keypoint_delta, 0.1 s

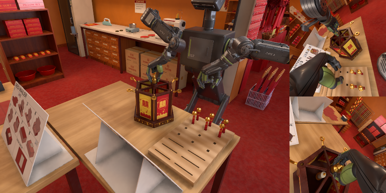R 51 419 909, -1 100 0, -94 -1 35, 16, tips 13 31 123, 28 62 125, 5 61 124, -11 43 56, -22 42 51. L 298 389 775, 1 100 -1, 97 -1 -24, 24, tips 15 -27 124, 24 -67 125, 6 -66 126, -10 -40 66, -22 -39 60. Base. Camera 626, 0 50 87, 100 0 0

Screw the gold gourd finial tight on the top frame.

R500500499485500502519500500t509535484i493478491m500486493r500500500l501499500 L500500500504500499496500501t500500499i500500500r500500499l500500500 B500500500
